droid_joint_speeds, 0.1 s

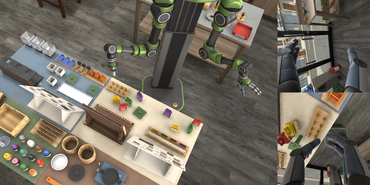R joints 71 -1 116 42 -105 122, 266 -519 996, -1 14 -99, -100 -9 0, 16, tips 0 -17 145, 12 16 146, -12 16 147. L joints 40 -6 126 0 -100 0, 443 523 1076, 67 56 -50, -38 -32 -87, 126, tips 0 75 145, 12 -74 147, -12 -74 147. Torso joints 744. Base. Camera 1331 -444 2602, -49 6 -87, -1 100 8

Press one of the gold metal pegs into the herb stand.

[0.00, 0.02, 0.03, 0.01, -0.04, 0.03, 0.87, 0.000, 0.000, 0.000, 0.000, 0.000, 0.000, 0.000, 0.000, 0.000, 0.00, 0.02, 0.04, 0.00, -0.06, 0.00, 0.00, 0.000, 0.000, 0.000, 0.000, 0.000, 0.000, 0.000, 0.000, 0.000, -0.042, 0.000, 0.000, 0.00]
